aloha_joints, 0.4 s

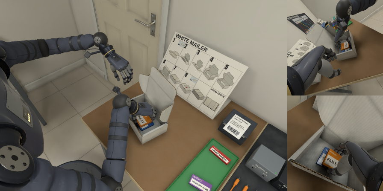R joints 29 13 -47 103 2 -89 51, 528 -49 831, 0 1 -100, 100 -6 0, 63, tips 15 6 125, 21 84 125, 4 84 125, -13 84 122, -28 80 109. L joints 45 47 -46 99 93 -62 -40, 525 143 934, 6 -20 -98, -28 94 -21, 40, tips 15 -19 125, 21 -74 125, 4 -74 125, -13 -75 122, -27 -77 109. Torso joints 704. Base. Camera 245 -478 1569, 37 55 -75, 84 -55 1
[0.794, 0.824, -0.802, 1.733, 1.620, -1.086, -0.705, 0.42, 0.015, -0.019, 0.125, 0.021, -0.074, 0.125, 0.004, -0.074, 0.125, -0.013, -0.075, 0.122, -0.027, -0.077, 0.109, 0.499, 0.234, -0.814, 1.803, 0.029, -1.552, 0.887, 0.66, 0.015, 0.006, 0.125, 0.021, 0.084, 0.125, 0.004, 0.084, 0.125, -0.013, 0.084, 0.122, -0.028, 0.080, 0.109, 0.704, 0.000, 0.000, 0.000]

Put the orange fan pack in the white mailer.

[0.794, 0.825, -0.801, 1.734, 1.620, -1.086, -0.705, 0.41, 0.015, -0.019, 0.124, 0.021, -0.074, 0.125, 0.004, -0.074, 0.125, -0.013, -0.076, 0.122, -0.028, -0.077, 0.109, 0.499, 0.233, -0.814, 1.799, 0.033, -1.553, 0.885, 0.74, 0.015, 0.001, 0.125, 0.021, 0.089, 0.125, 0.004, 0.089, 0.125, -0.013, 0.089, 0.122, -0.028, 0.085, 0.109, 0.704, 0.000, 0.000, 0.000]
